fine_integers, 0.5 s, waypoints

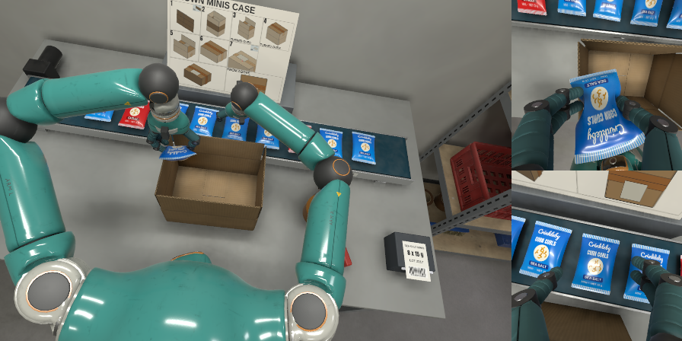R 661 -34 931, 40 7 -92, 24 -97 3, 99, tips 0 -59 146, 12 58 147, -12 58 147. L 437 107 1070, 4 0 -100, 3 -100 0, 47, tips 0 36 146, 12 -27 147, -12 -28 147. Base. Camera 43 -62 1745, 47 -6 -88, 10 -99 11
66110,-3437,93050,-30323,-3754,-6388,9936,0,-5866,14575,1152,5759,14667,-1152,5800,14693,43661,10748,107027,-31378,-497,-569,4675,0,3642,14557,1151,-2713,14680,-1152,-2771,14657,0,0,0

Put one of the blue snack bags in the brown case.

66104,-3419,93038,-30318,-3755,-6392,9951,0,-5885,14571,1152,5756,14653,-1151,5833,14688,41910,7132,103011,-31423,61,-24,4444,0,3521,14542,1151,-2690,14639,-1152,-2560,14612,-6,4,2
